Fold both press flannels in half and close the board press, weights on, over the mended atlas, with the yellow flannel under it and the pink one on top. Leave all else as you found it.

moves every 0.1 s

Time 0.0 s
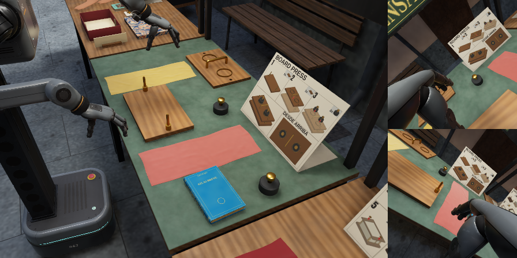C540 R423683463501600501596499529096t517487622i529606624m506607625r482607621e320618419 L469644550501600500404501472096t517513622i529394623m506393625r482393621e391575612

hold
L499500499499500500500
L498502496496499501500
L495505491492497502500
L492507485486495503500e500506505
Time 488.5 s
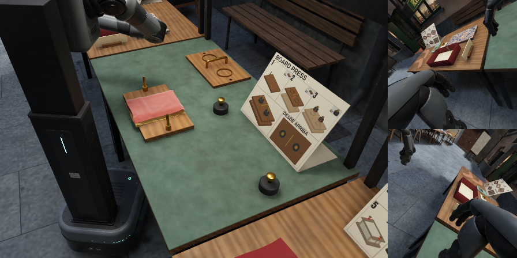C540 R365675641498600501468499595062t516508624i527586625m506586625r484586621e457646591 L299675639500600501467501405063t517493624i527414625m506414625r484413621e244585551

L502502505 B502500465
R502501502 B503500459
L501499499 B504500453
L501499498 B504500447
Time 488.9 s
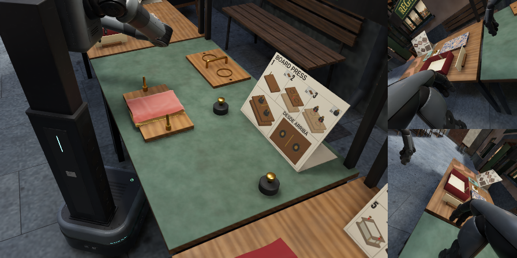C540 R379675643498600501480499598062t516508624i527586625m506586625r484586621e464646581 L314675650500600500456501410063t517493624i527414625m506414625r484413621e247585567

B504500441
B504500435
L501500501 B505500431
B506500427
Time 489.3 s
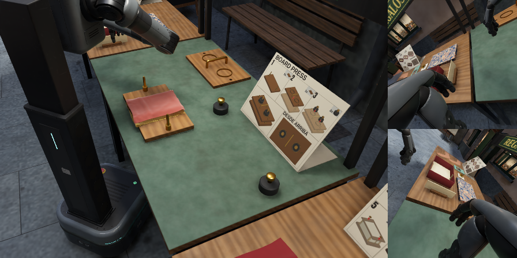C540 R400675641498600501500499600062t516508624i527586625m506586625r484586621e471646565 L338675660500600500439501421063t517493624i527414625m506414625r484413621e256585591

R501499499 B506500422
B506500419
R501500499 L501500500 B506500417
B506500415
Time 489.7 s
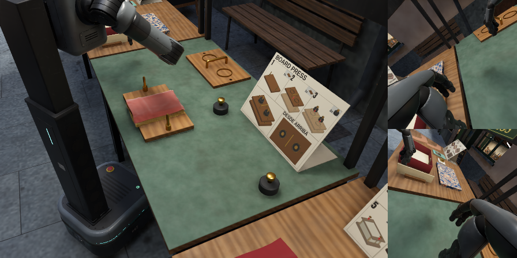C540 R426675633499600501524499597062t516508624i527586625m506586625r484586621e476646542 L370675667501600500422500437063t517493624i527414625m506414625r484413621e273585619

B506500414
B506500415
B507500414
B507500415
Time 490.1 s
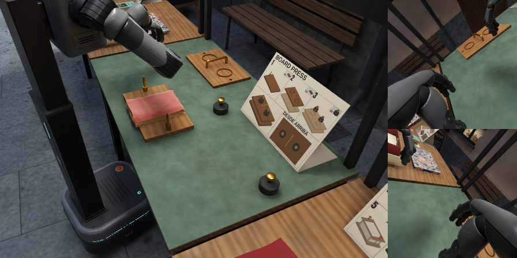C540 R450675618499600502547499588062t516508624i527586625m506586625r484586621e476646518 L404675665501600500409501459063t517493624i527414625m506414625r484413621e298585643

B506500418
B506500420
B506500423
B505500428
